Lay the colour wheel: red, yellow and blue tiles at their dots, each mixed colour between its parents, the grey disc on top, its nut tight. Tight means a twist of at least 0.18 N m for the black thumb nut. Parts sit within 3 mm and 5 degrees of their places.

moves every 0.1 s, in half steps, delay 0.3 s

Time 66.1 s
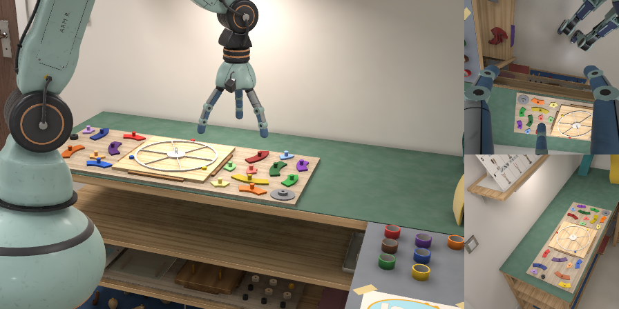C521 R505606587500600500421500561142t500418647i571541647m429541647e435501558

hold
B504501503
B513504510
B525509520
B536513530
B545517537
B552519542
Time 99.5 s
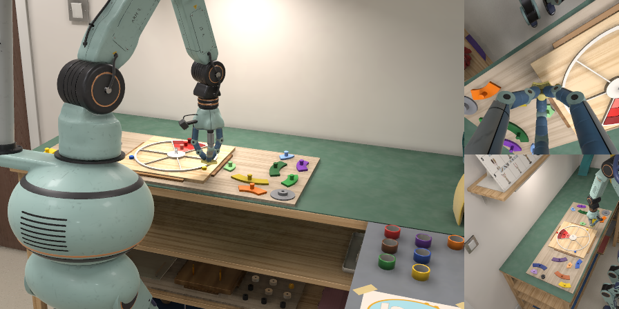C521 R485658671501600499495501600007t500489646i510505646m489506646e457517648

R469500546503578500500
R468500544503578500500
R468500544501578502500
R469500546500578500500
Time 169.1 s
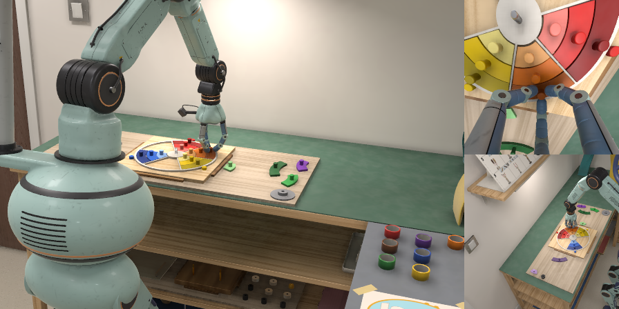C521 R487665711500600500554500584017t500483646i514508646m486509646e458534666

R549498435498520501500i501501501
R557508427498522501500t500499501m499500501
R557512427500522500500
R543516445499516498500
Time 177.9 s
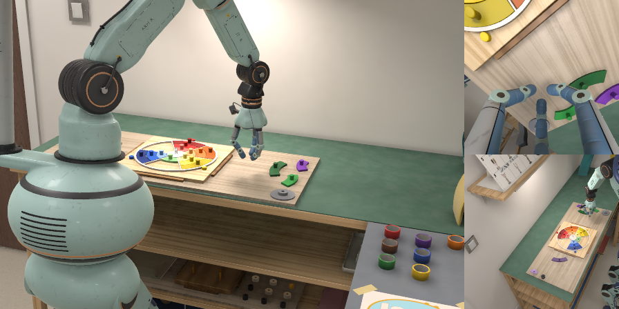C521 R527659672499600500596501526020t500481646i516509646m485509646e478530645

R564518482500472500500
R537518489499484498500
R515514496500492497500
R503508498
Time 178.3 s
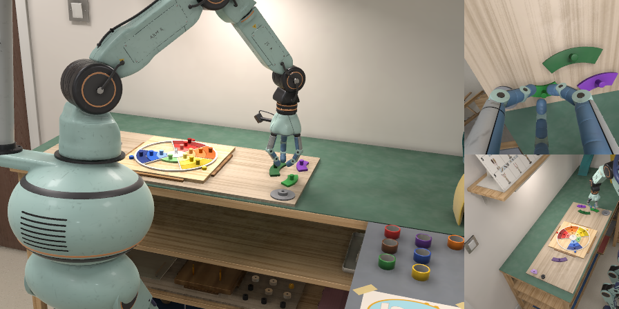C521 R547662666499600500584501554020t500481646i516509646m485509646e489540641

hold
R498502501
hold
R500500500
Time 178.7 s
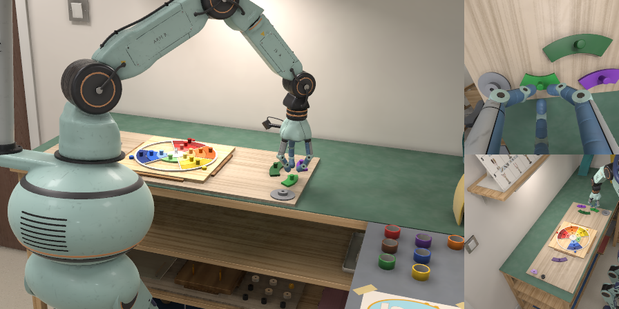C521 R549664665500600500582500557020t500481646i516509646m485509646e490542641

hold
hold
R497510500
R496520498
R499524498
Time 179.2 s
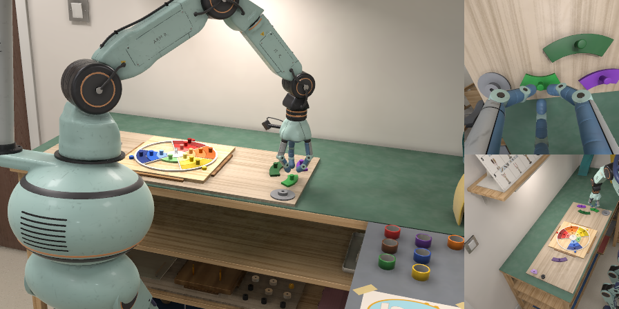C521 R549664665500600500582500557020t500481646i516509646m485509646e490542641

R500524500
R498518501
R498512501
R500506500
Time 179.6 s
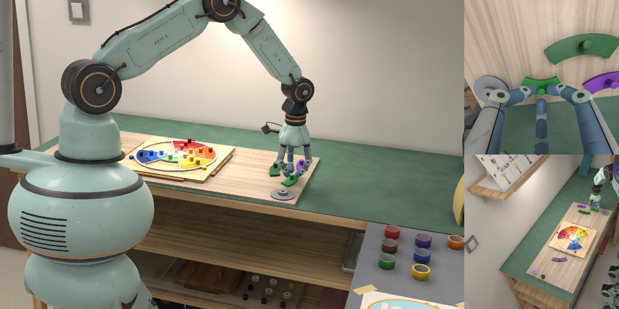C521 R548669665500600500582500557020t500481646i516509646m485509646e492545642

hold
hold
hold
R500502500t500504500i497498500m503498500
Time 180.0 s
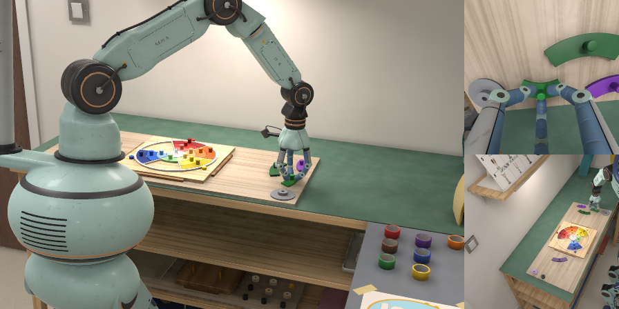C521 R548671665500600500582500557020t500481646i516509646m485509646e492546642

hold
Rt500505500i497498500m504498500
Rt500504500i496498500m504498500
Rt500505500m504498500
R500498500t500499500i496498500m499500500
R500488500t500502499i498499499m503498499
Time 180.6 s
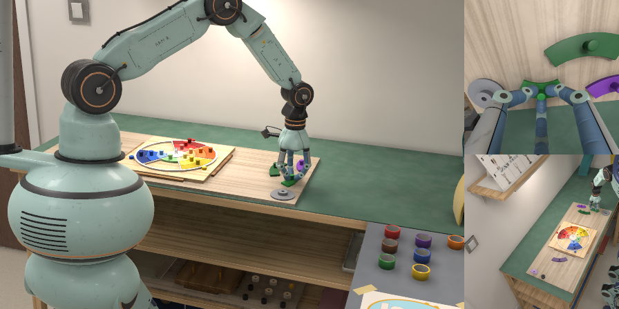C521 R548671665500600500582500557012t500486647i513507646m488507647e492546642

R497474500t500507496i492495495m509495495
R487460502500506500500t500512494i488493492m515492491
R472454506500514500500t500509496i491495495m511494494
R441458512500526500500
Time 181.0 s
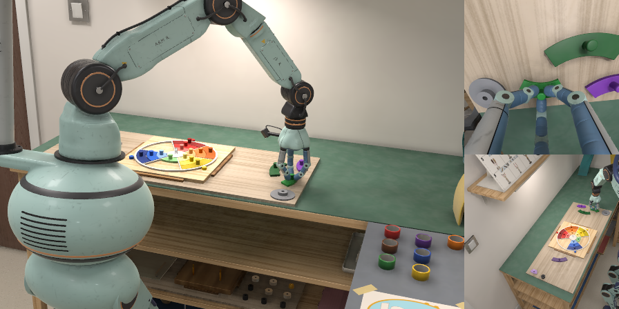C521 R548669665500600500582500557010t500487647i511506647m488507647e491544642

R415468517498536501500
R394480522498546501500
R381492525500552500500i491494494m510493494
R377498526500554500500t500509495i489493493m512492493
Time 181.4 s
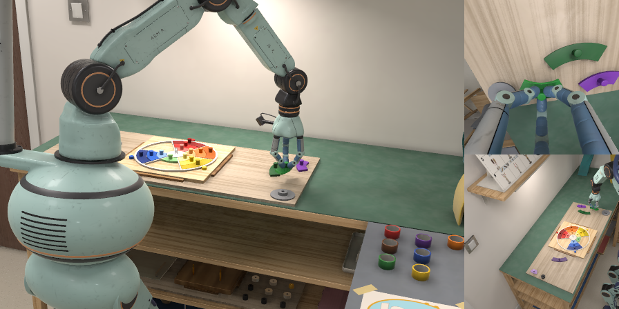C521 R539660667500600500590499544008t500488646i510506646m490506646e482533643

R378500525500554503500t500510495i488493493m513491492
R380502523500554503500t500511494i487492492
R380502523501556502500
R378500525501556502500
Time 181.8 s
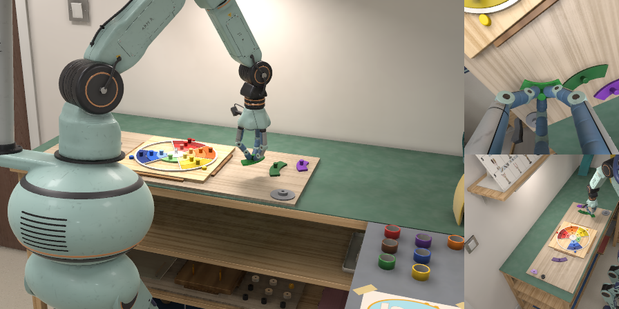C521 R513658673501600500600499507008t500488646i510506646m490506646e469524647

R377498526501556502500
R377498526500554500500
R381500525500554503500
R394502522500550503500
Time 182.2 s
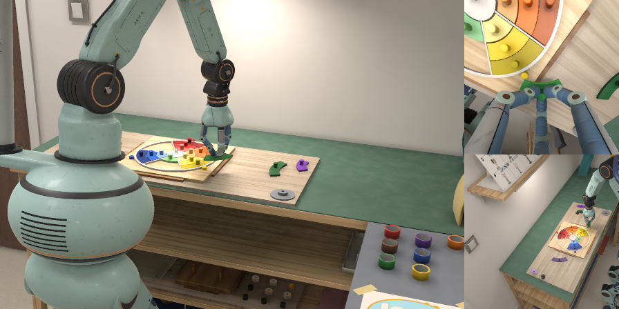C521 R486659679500600500594500465007t500489646i510506646m490506646e455518650

R410506518501542502500
R434514512501530502500
R462518509501518502500
R481522504
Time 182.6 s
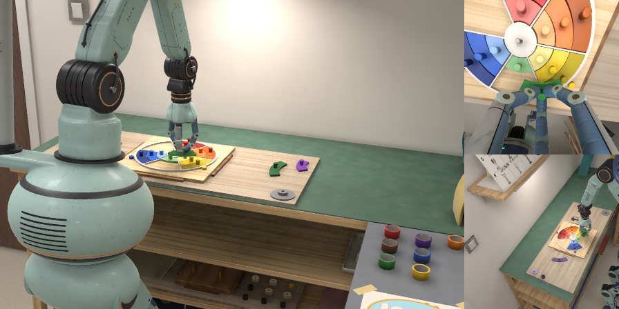C521 R459659684501600500571499430007t500489646i510506646m490506646e444516654

R496522501
R500518500
R500512500
hold
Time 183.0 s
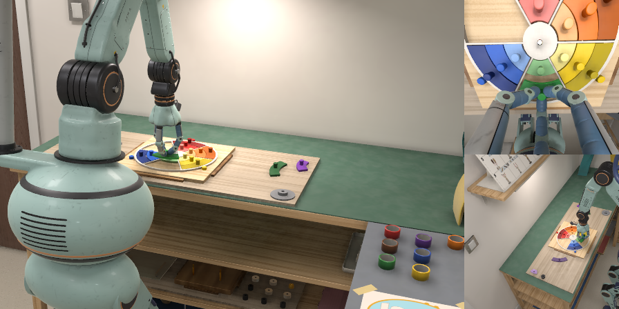C521 R453664686500600500565500424007t500489646i510506646m490506646e442519658

R500502500
hold
hold
R500502500500502500500
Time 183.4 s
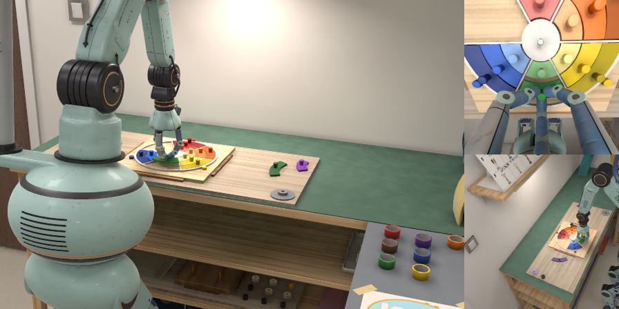C521 R453665686500600500565500424007t500489646i510506646m490506646e443520659

R499506498
R499510498
R500512500
R501510504
R502506506
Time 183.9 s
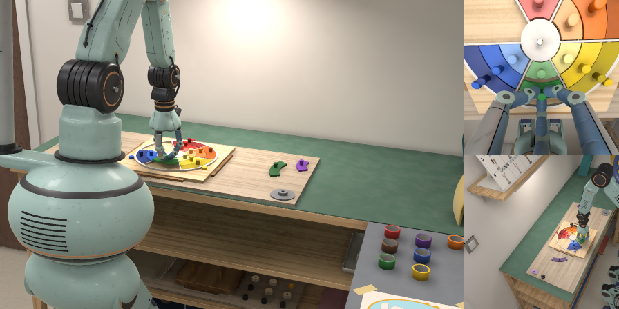C521 R453666686500600500565500424007t500489646i510506646m490506646e443521660

R501502504
hold
hold
R500502500t500508496i490494494m510493494
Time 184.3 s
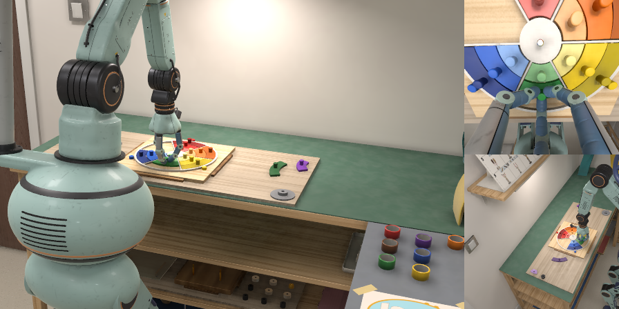C521 R453668686500600500565500424007t500489646i510506646m490506646e444522662

Rt500503499i497498498m504498498
R500502500t500499500i501500500m499501500
Rt500497500i502501500m497502500
Rt500495500i503502500m496502500
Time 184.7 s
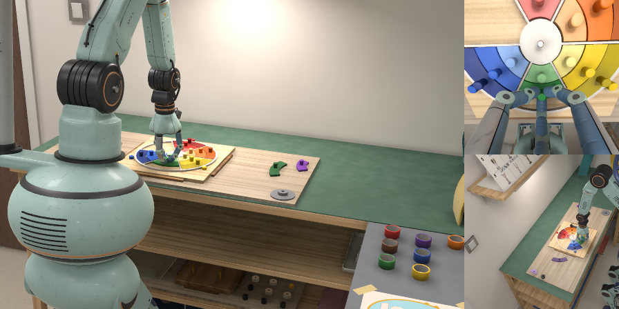C521 R453668686500600500565500424008t500489646i511506646m490506646e444523662

R500500500
R500484500
R503468500m498501500
R514456502500498500500t500499500i501501500
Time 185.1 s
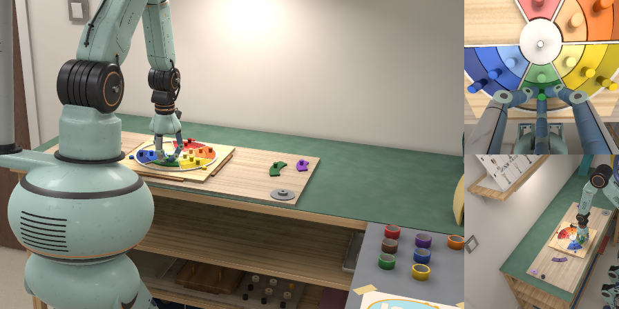C521 R453668686500600500565500424016t500484646i514508646m486508646e444523662

R531456501498496501500
R560474503498490501500t500499501i501501501m499500501
R585492503500486500500
R608500504499484498500t500499500
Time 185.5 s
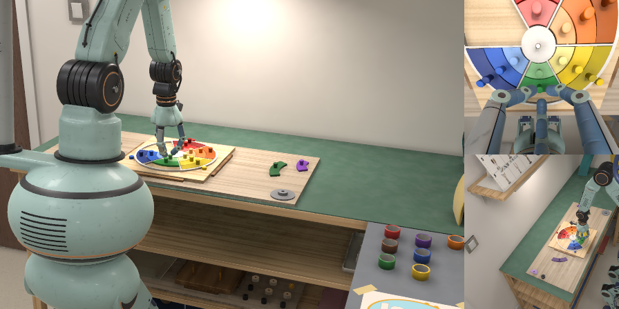C521 R457660687500600500566500425018t500483646i515509646m485509646e443517655

R621500504499480498500
R624500504500480500500
R629500505502480499500
R629500505500480497500
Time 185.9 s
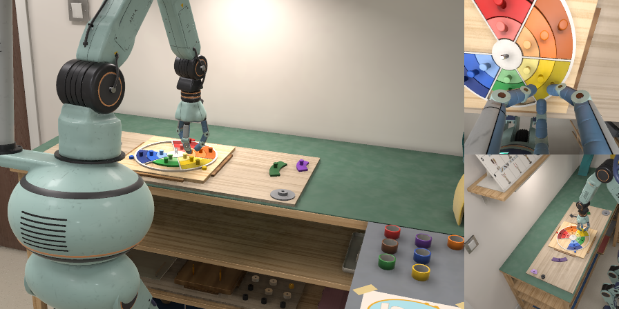C521 R479659687499600500575500434020t500482646i516509647m484509647e454520654

R625502506499480498500
R626504505499480498500
R622508503500480497500
R615510503502482499500
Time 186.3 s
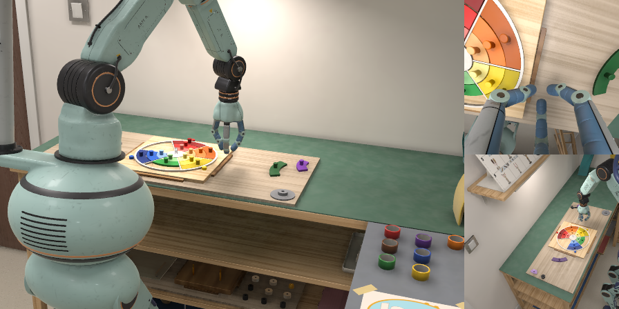C521 R511659688499600500585501448021t500481646i516509647m484509647e468528653

R599514505502484499500
R568516504500488497500
R540518503
R517514502500498497500
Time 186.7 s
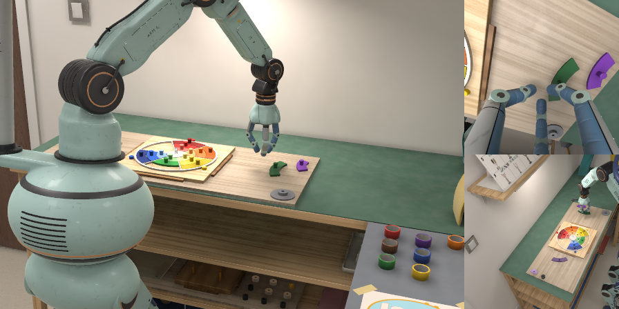C521 R532661688499600500591501458021t500481646i516509647m484509647e480539652

R506510501
R500504500500500500500
hold
hold
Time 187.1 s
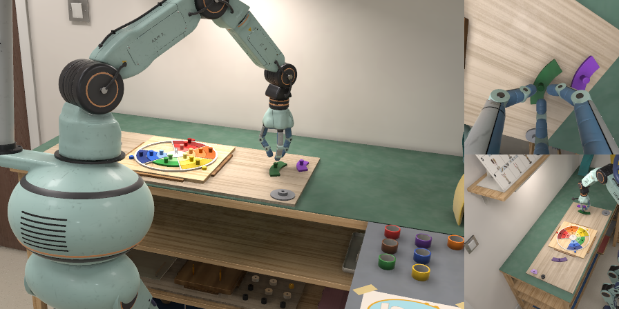C521 R538664689500600500592500461021t500481646i516509647m484509647e484544652

R498510497
R496520495
R498524497
R500524500
